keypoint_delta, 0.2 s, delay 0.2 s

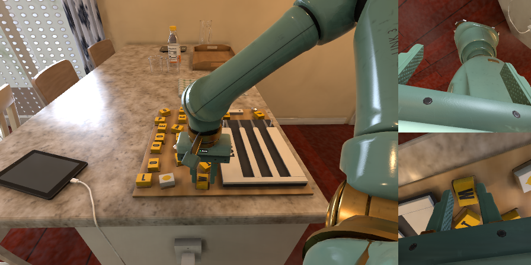R 10 369 320, 0 100 -1, -100 0 7, 33. L -295 90 -60, 0 100 0, 71 0 71, 110. Base. Head -45 36. Camera 405, 0 59 81, 100 0 0

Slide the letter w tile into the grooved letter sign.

R499501500468500502534501497 L500500500 B500500500
